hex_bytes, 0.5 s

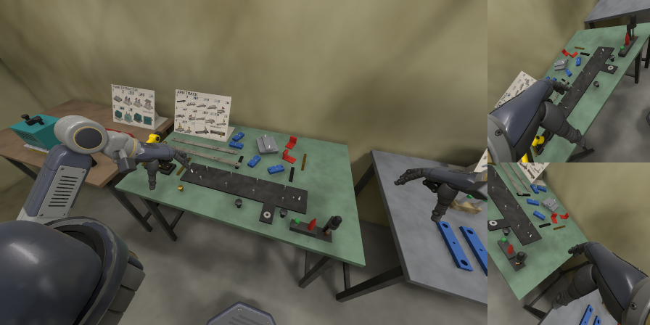R 479 410 270, 0 100 0, -12 0 99, 96, tips 15 -12 123, 24 105 124, 6 106 125, -10 40 67, -21 39 60. L -228 408 353, 0 100 0, -68 0 -73, 96, tips 15 12 123, 24 -105 124, 6 -106 125, -10 -40 66, -22 -39 60. Base. Head 18 45. Camera 767, 0 71 71, 100 0 0

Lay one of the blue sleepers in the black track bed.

8017FD7FF8008008000008008008008008008008008008008008008008008008008018027FF800800800000800800800800800800800800800800800800800800800CCABEB7FB800800
